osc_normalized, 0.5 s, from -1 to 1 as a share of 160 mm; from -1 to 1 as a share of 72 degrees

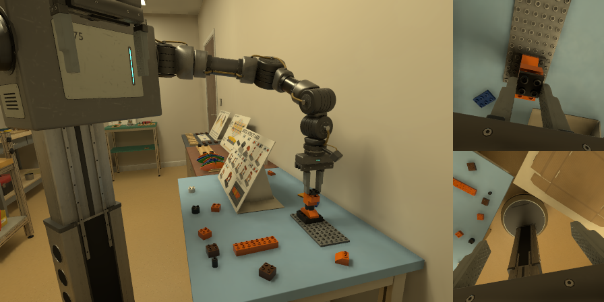R 363 -133 487, 0 0 -100, 0 -100 0, 110. L 562 402 122, -1 0 -100, -71 -70 0, 31. Camera 739 -378 439, -53 81 -23, 84 54 -3

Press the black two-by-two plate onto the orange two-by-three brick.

[0.000, 0.000, 0.000, 0.000, 0.000, 0.000, -1.00, 0.002, -0.001, -0.058, 0.000, 0.000, 0.000, 0.64]
